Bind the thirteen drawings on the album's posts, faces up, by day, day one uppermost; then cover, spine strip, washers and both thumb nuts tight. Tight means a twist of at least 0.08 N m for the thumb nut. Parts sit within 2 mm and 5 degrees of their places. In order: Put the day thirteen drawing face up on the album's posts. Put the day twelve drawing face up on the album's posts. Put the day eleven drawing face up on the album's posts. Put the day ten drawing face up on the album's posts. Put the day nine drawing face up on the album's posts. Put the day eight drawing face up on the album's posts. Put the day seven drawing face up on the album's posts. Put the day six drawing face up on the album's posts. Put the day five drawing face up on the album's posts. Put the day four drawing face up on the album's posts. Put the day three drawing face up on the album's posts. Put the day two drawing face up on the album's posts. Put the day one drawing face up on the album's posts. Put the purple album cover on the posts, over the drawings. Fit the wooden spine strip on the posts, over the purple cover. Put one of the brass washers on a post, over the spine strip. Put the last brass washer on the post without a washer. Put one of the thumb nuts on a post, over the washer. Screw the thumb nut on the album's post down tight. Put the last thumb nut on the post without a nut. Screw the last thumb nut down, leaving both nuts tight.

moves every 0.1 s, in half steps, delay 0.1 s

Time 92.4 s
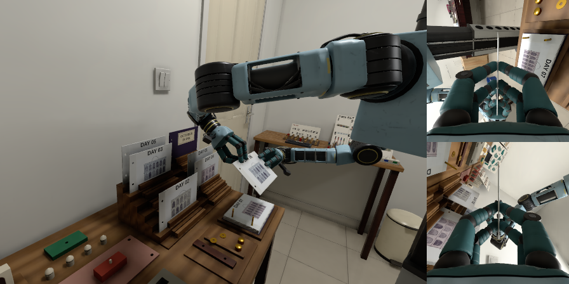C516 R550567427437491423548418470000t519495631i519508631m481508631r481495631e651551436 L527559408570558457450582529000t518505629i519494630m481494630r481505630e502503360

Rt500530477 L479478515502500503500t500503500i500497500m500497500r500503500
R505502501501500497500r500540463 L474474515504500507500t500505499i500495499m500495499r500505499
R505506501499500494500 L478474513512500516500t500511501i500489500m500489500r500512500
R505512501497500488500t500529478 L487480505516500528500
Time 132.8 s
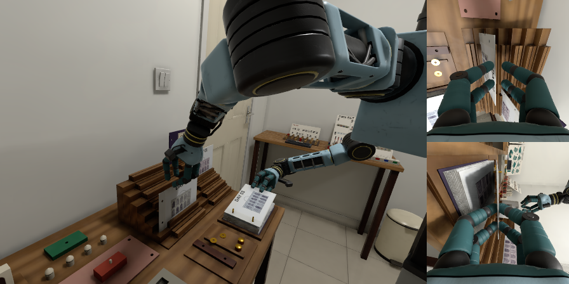C516 R549596427436517425491402485000t519495630i519505630m481506630r481495630e645548440 L478568383465592519421460547012t518514631i519486631m481486631r481514631e514489304

R501500497508500490500t500508496i500487493m500487493r500513493 L502512499
R501502497516500484500t500499500i500501500m500501500r500499500 L500524500
R500504496522502478500t500497500i500503500m500503500r500497500 L500532500
R499506494526502473500t500495500i500505500m500505500r500495500 L498534501
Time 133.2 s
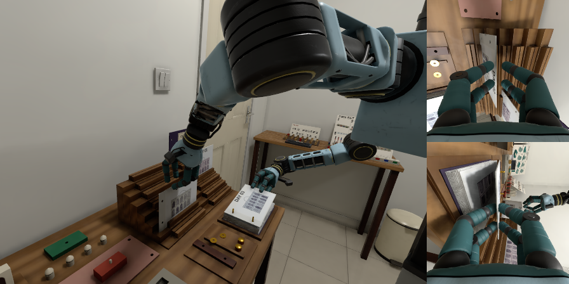C516 R549596427437524426486403480000t519493630i519507631m481507631r481493631e647548441 L478571383466592519421461547012t518514631i519486631m481486631r481514631e514489304

R496506493528502472500t500494500i500507500m500506500r500494500 L498530501
R498506497525502476500t500494501m500506500 L500522500
R502508499519502482500i500503500m500503500 L502514499t500496500i500504500m500504500r500496500
R509506507512500488500
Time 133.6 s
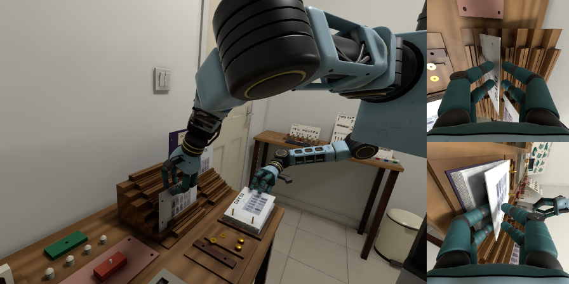C516 R549598426441543432472410467012t519486631i519514631m481513631r481487631e651548444 L477576383466592519421461547012t518514631i519486631m481486631r481514631e512490306

R516504516t500501500 Lt500496500i500504500m500504500r500496500
R522502526t500501500 L504498500498500497500t500496500i500504500m500504500r500496500
R528500532 L502494499495500491500t500496500i500504500m500504500r500496500
R525492531500498504500 L502484499489500481500t500496500i500504500m500504500r500496500
